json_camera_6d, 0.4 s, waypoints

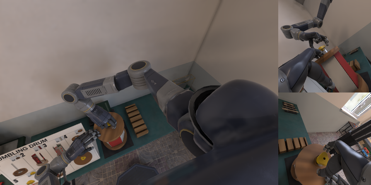R -172 161 640, 0 61 79, 89 36 -28, 70, tips 15 5 124, 24 89 125, 6 89 125, -10 40 66, -21 39 60. L -248 276 662, 57 -8 82, -43 81 39, 96, tips 15 12 123, 21 -105 124, 4 -106 125, -12 -107 122, -28 -104 102. Base. Camera 887, 0 -61 -79
{"right": {"position": [-0.172, 0.161, 0.640], "rotation": [0.458, -0.705, 0.542, 0.889, 0.361, -0.281], "gripper": 0.070, "thumb": [0.015, 0.005, 0.124], "index": [0.024, 0.089, 0.125], "middle": [0.006, 0.089, 0.125], "ring": [-0.010, 0.040, 0.066], "little": [-0.021, 0.039, 0.060]}, "left": {"position": [-0.248, 0.276, 0.662], "rotation": [0.696, 0.575, -0.431, -0.433, 0.814, 0.387], "gripper": 0.096, "thumb": [0.015, 0.012, 0.123], "index": [0.021, -0.105, 0.124], "middle": [0.004, -0.106, 0.125], "ring": [-0.012, -0.107, 0.122], "little": [-0.028, -0.104, 0.102]}, "base": [0.000, 0.000, 0.000]}

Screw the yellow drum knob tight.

{"right": {"position": [-0.173, 0.160, 0.641], "rotation": [0.305, -0.756, 0.579, 0.952, 0.235, -0.194], "gripper": 0.070, "thumb": [0.015, 0.005, 0.124], "index": [0.024, 0.090, 0.126], "middle": [0.006, 0.089, 0.125], "ring": [-0.010, 0.040, 0.065], "little": [-0.021, 0.039, 0.060]}, "left": {"position": [-0.247, 0.280, 0.666], "rotation": [0.697, 0.569, -0.437, -0.441, 0.820, 0.365], "gripper": 0.088, "thumb": [0.015, 0.012, 0.123], "index": [0.020, -0.092, 0.127], "middle": [0.004, -0.096, 0.127], "ring": [-0.013, -0.106, 0.122], "little": [-0.028, -0.104, 0.102]}, "base": [0.000, 0.000, -0.001]}
